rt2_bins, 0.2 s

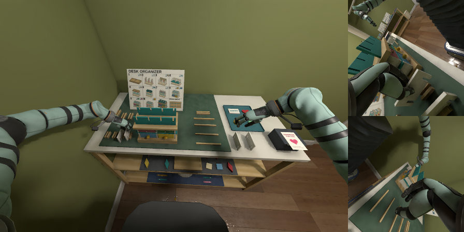R 454 -294 1036, 20 8 -98, 0 100 9, 25, tips 13 21 105, 18 58 105, 3 58 106. L 521 302 886, 17 -1 -99, 1 100 0, 1, tips 12 -31 104, 17 -45 104, 3 -44 105. Base. Camera 108 3 1443, 69 3 -72, 4 -100 0

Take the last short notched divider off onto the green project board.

0 128 128 129 128 128 128 176 128 128 128 128 128 128 128 128 128 128 128 123 128 128 128 255 128 128 128 128 128 128 128 128 128 128 128 128
